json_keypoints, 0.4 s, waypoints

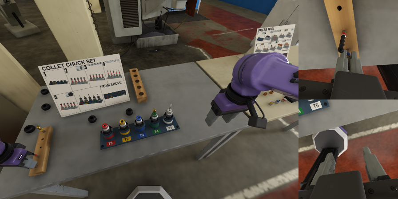R 356 -248 1104, 1 0 -100, 19 -98 0, 59. L 252 494 925, 0 0 -100, 0 -100 0, 8. Base. Head 0 49. Camera 128 0 1473, 66 0 -75, 0 -100 0
{"right": {"points": [355.0, -247.5, 1223.6, 348.2, -208.7, 1103.5, 363.4, -286.4, 1103.7]}, "left": {"points": [252.2, 493.9, 1044.7, 252.1, 479.5, 924.8, 252.2, 507.6, 924.7]}, "base": [0.0, 0.0, 0.000], "head": [-0.001, 0.849]}

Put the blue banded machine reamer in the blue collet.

{"right": {"points": [355.1, -247.5, 1223.6, 348.2, -208.7, 1103.5, 363.5, -286.4, 1103.6]}, "left": {"points": [251.2, 493.9, 1052.6, 251.2, 483.7, 932.6, 251.2, 503.7, 932.6]}}
